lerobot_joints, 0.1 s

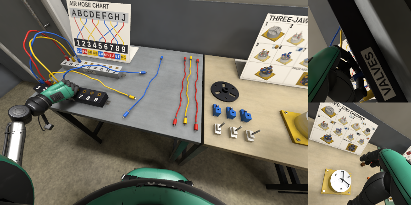R joints 71 124 -26 114 -78 88 -148, 297 -500 423, 1 0 -100, 86 -51 1, 96, tips 15 -12 123, 21 106 124, 4 106 125, -13 107 122, -28 104 102. L joints -12 21 32 108 83 -42 -138, 491 461 55, 87 41 -27, -42 91 3, 1, tips 17 -35 106, 18 -57 108, 7 -45 63, -10 -44 56, -22 -42 51. Torso joints 251. Base. Head 5 48. Camera 128 7 473, 57 6 -82, 8 -100 -1
{"right_j1.pos": 70.5, "right_j2.pos": 123.8, "right_j3.pos": -25.9, "right_j4.pos": 113.6, "right_j5.pos": -77.8, "right_j6.pos": 88.5, "right_j7.pos": -147.7, "right_grip.pos": 100, "right_thumb_x.pos": 15.0, "right_thumb_y.pos": -12.1, "right_thumb_z.pos": 123.1, "right_index_x.pos": 21.1, "right_index_y.pos": 105.7, "right_index_z.pos": 124.2, "right_middle_x.pos": 4.0, "right_middle_y.pos": 106.3, "right_middle_z.pos": 125.3, "right_ring_x.pos": -12.5, "right_ring_y.pos": 106.7, "right_ring_z.pos": 121.6, "right_little_x.pos": -28.1, "right_little_y.pos": 104.4, "right_little_z.pos": 102.2, "left_j1.pos": -11.7, "left_j2.pos": 21.4, "left_j3.pos": 32.4, "left_j4.pos": 107.7, "left_j5.pos": 83.3, "left_j6.pos": -42.2, "left_j7.pos": -137.8, "left_grip.pos": 1, "left_thumb_x.pos": 17.3, "left_thumb_y.pos": -34.9, "left_thumb_z.pos": 105.8, "left_index_x.pos": 18.4, "left_index_y.pos": -57.3, "left_index_z.pos": 108.5, "left_middle_x.pos": 6.6, "left_middle_y.pos": -44.8, "left_middle_z.pos": 62.9, "left_ring_x.pos": -9.8, "left_ring_y.pos": -43.6, "left_ring_z.pos": 56.0, "left_little_x.pos": -21.8, "left_little_y.pos": -42.0, "left_little_z.pos": 50.7, "t1.pos": 251.1, "forward.pos": 0.0, "left.pos": 0.0, "turn_left.pos": 0.0, "pan.pos": 4.8, "tilt.pos": 48.2}

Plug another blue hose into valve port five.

{"right_j1.pos": 70.7, "right_j2.pos": 123.8, "right_j3.pos": -26.2, "right_j4.pos": 113.6, "right_j5.pos": -77.9, "right_j6.pos": 88.4, "right_j7.pos": -147.8, "right_grip.pos": 100, "right_thumb_x.pos": 14.9, "right_thumb_y.pos": -12.0, "right_thumb_z.pos": 123.1, "right_index_x.pos": 21.1, "right_index_y.pos": 105.6, "right_index_z.pos": 124.3, "right_middle_x.pos": 3.9, "right_middle_y.pos": 106.3, "right_middle_z.pos": 125.3, "right_ring_x.pos": -12.6, "right_ring_y.pos": 106.7, "right_ring_z.pos": 121.6, "right_little_x.pos": -28.2, "right_little_y.pos": 104.3, "right_little_z.pos": 102.2, "left_j1.pos": -11.8, "left_j2.pos": 21.4, "left_j3.pos": 32.3, "left_j4.pos": 108.0, "left_j5.pos": 83.1, "left_j6.pos": -42.1, "left_j7.pos": -137.6, "left_grip.pos": 0, "left_thumb_x.pos": 19.3, "left_thumb_y.pos": -49.9, "left_thumb_z.pos": 96.3, "left_index_x.pos": 22.0, "left_index_y.pos": -39.3, "left_index_z.pos": 96.5, "left_middle_x.pos": 6.6, "left_middle_y.pos": -44.7, "left_middle_z.pos": 63.0, "left_ring_x.pos": -9.9, "left_ring_y.pos": -43.6, "left_ring_z.pos": 55.9, "left_little_x.pos": -22.1, "left_little_y.pos": -42.0, "left_little_z.pos": 50.8, "t1.pos": 251.3, "forward.pos": 0.0, "left.pos": -0.1, "turn_left.pos": 0.0, "pan.pos": 4.8, "tilt.pos": 48.1}
